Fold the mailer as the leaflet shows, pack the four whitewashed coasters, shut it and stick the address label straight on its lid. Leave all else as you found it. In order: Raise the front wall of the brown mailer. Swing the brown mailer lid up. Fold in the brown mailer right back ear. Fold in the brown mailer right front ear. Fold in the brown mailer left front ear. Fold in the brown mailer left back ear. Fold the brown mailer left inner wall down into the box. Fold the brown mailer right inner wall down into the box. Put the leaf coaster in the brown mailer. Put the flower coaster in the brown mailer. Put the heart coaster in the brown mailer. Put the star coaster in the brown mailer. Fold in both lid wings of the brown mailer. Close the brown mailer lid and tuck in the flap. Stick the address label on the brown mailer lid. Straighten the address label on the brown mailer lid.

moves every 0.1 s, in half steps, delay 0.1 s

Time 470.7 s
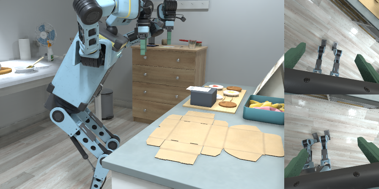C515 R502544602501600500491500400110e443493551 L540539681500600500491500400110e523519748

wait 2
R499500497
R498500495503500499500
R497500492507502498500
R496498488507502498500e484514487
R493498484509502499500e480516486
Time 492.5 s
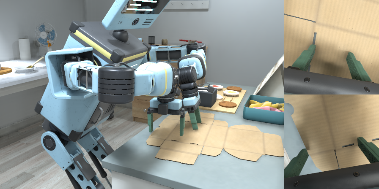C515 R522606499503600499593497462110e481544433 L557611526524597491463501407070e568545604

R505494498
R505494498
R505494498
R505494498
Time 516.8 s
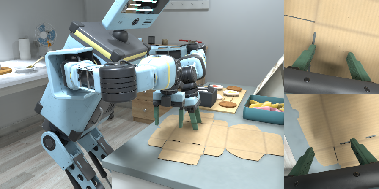C515 R524600500502600499593498463081e483543434 L557611526525596491463501407070e568545604

hold
hold
L499508502502502501500
R503502499500500500503 L497514503501502503500
L492514503501504503500
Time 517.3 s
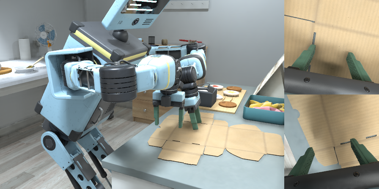C515 R524600500502600499593498463081e483543434 L557611526525596491463501407070e568545604

R500500500500500500497 L484516507501506503500
L480516507
L479516509501504503500
L477516508501506503500
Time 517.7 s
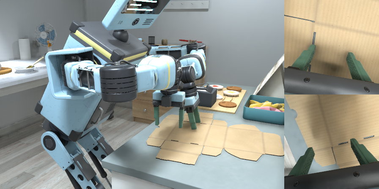C515 R524600500502600499593498463081e482543434 L555611527525596490460501408070e568544604

L477516508501506503500
L479516509
R500500500500500500503 L479516509503504503500
L479516509502506505500
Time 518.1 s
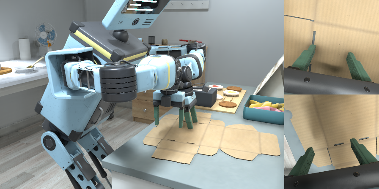C515 R524600500502600499593498463081e482543434 L552611528525596489458501409070e568544605

L480516507
R500502500500500500497 L480516507503504503500
L477516508501506503500
L477516508
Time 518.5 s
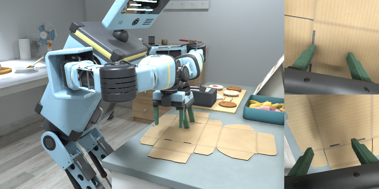C515 R524600500502600499593497463081e482543434 L549611529524596488455501411070e568544605

L479516509503504503500
L479516509503506503500
L480516507
R500500500500500500503 L477516508503506503500
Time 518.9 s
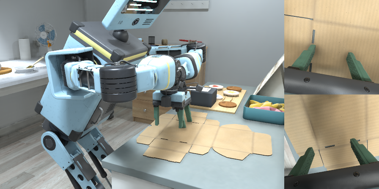C515 R524600500502600499593497463081e482543434 L546611530524596488452501412070e568544605

L477516508
R500500500500500500497 L482516508503504503500
hold
L492516503
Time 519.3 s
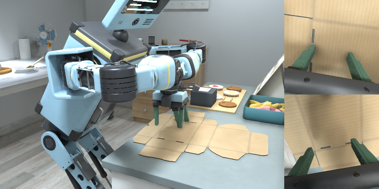C515 R524600500502600499593497463081e482543434 L543611531524596487450501413070e568544605

hold
hold
hold
R502500501500500500503 L495516502
L497516501 B498501499
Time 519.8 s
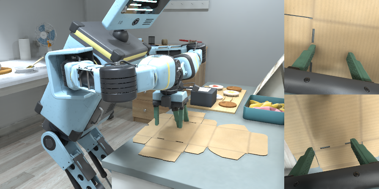C515 R524600500502600499593497463084e483543434 L543611531524596487450501413070e568544604

R501500498500500500497 L502516501 B496502497
L505516498501500503500 B494503496
L508516497 B493503495
L510516495501498503500 B491504494
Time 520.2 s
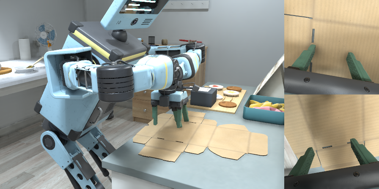C515 R522600501502600499592497462081e479543435 L543611531523596487450501413070e566544605

L513516494 B490505493
L516516493501498503500 B489506492
L517516494501498503500 B487506491
R500500500500500500503 L520516493501496503500 B486507491
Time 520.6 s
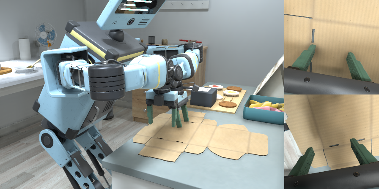C515 R516600503502600499591497459081e472543439 L543611531524596487450501414070e564545607

L520516493 B486507491
R500500500500500500497 L520516493503498503500 B486507490
L520516493503496503500 B486507490
L520516493501496503500 B487507491
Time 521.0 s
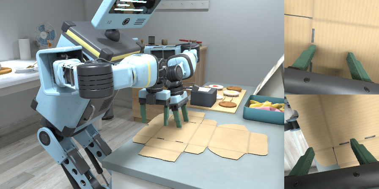C515 R510600506502600499590497457080e464543443 L543611531523596487450501414070e560545608

L518516492501496503500 B487506491
L517516494 B488506491
L515516495501498503500 B489506492
L513516494501498503500 B490505493
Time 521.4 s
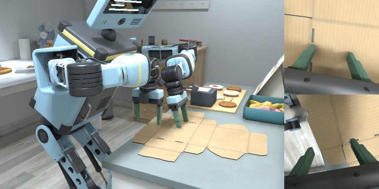C515 R504600509502600499589497454080e456543447 L542611531523596487449501414070e557545610

L512516496503498503500 B491504494
L508516497503498503500 B493503495
L505516498501498503500 B495503497
B496502498
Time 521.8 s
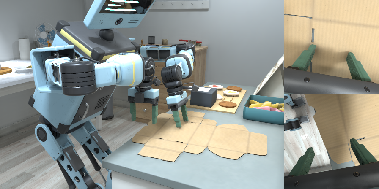C515 R501600511502600499588497453080e452543450 L542611531523596487449501414070e555546610

hold
L497516503
hold
hold
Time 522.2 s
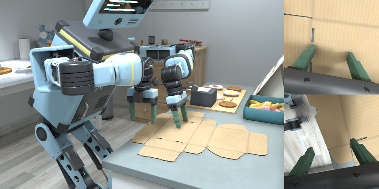C515 R500600511502600499588497453080e452543450 L542611531523596487449501414070e555546611

hold
L497500501500502500500
L494500504500504500500
L492500503500504500500
L490500505500504500500
